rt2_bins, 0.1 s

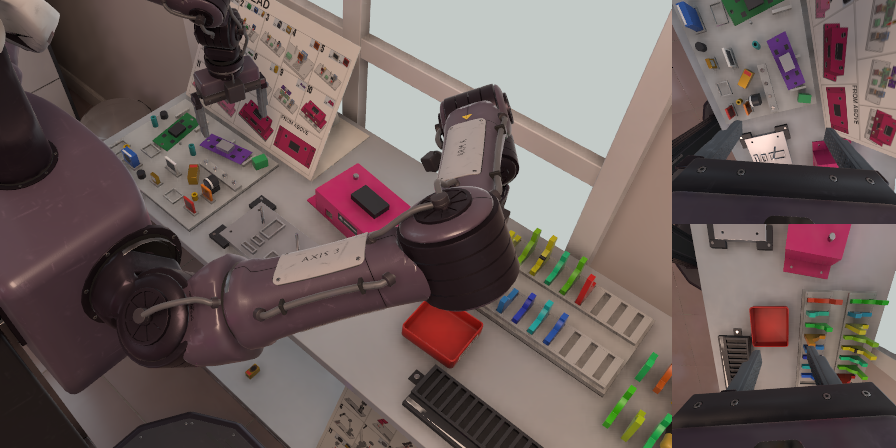R 524 -310 203, 0 1 -100, 99 13 0, 60. L 493 218 173, 0 0 -100, 95 -31 0, 110. Base. Camera -73 -594 1038, 46 44 -77, 69 -73 0

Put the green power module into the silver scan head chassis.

0 128 128 128 128 128 128 115 130 128 123 128 127 128 93 128 128 128
